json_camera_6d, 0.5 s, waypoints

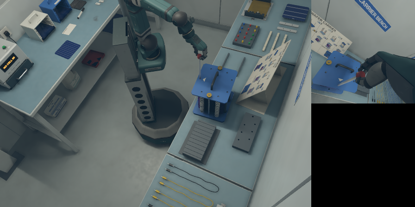R 239 -262 1416, 13 50 85, 72 54 -43, 16, tips 15 30 124, 24 61 125, 6 62 125. Base. Camera 1564, -16 -51 -85
{"arm": {"position": [0.239, -0.262, 1.416], "rotation": [0.677, -0.676, 0.293, 0.724, 0.538, -0.431], "gripper": 0.016, "thumb": [0.015, 0.030, 0.124], "index": [0.024, 0.061, 0.125], "middle": [0.006, 0.062, 0.125]}, "base": [0.000, 0.000, 0.000]}

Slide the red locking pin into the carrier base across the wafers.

{"arm": {"position": [0.260, -0.194, 1.529], "rotation": [0.676, -0.677, 0.292, 0.725, 0.537, -0.432], "gripper": 0.001, "thumb": [0.015, 0.046, 0.119], "index": [0.023, 0.055, 0.123], "middle": [0.006, 0.053, 0.122]}, "base": [0.000, 0.000, 0.000]}
